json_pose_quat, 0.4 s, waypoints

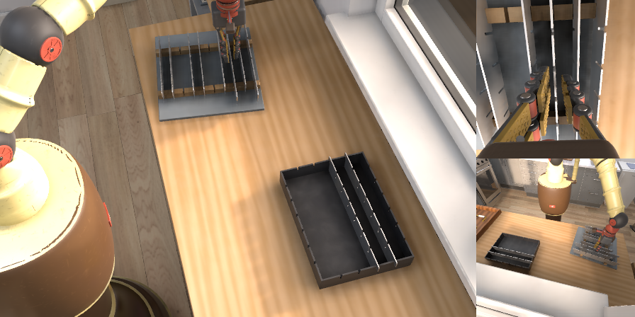R 681 391 72, 0 0 -100, 97 -26 0, 16. Base. Camera 274 -799 1284, 19 55 -81, 93 -37 -3
{"arm": {"position": [0.681, 0.391, 0.072], "rotation": [0.001, 0.792, 0.610, -0.001], "gripper": 0.016}, "base": [0.000, 0.000, 0.000]}

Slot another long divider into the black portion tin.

{"arm": {"position": [0.680, 0.390, 0.066], "rotation": [-0.001, 0.791, 0.612, -0.002], "gripper": 0.015}}
